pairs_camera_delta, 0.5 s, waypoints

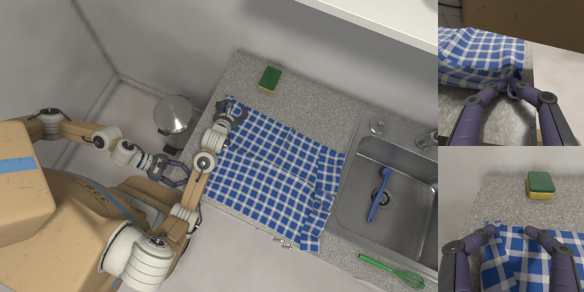R 61 -154 1093, 33 -59 74, 91 40 -9, 42, tips 0 -31 146, 0 28 146. L -111 116 1025, 82 40 41, -30 91 -28, 0, tips 0 5 146, 0 -11 148. Camera 1956, 1 -29 -96

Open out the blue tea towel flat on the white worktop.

R: position x=-1 y=+7 z=+29 rotation rx=+0.4 ry=+0.4 rz=+1.5 grip=+6 thumb thumb_x=+0 thumb_y=-3 thumb_z=+1 index index_x=+0 index_y=+5 index_z=+1 | L: position x=-1 y=+0 z=+0 thumb thumb_x=+0 thumb_y=-11 thumb_z=-5 index index_x=+0 index_y=+18 index_z=-8
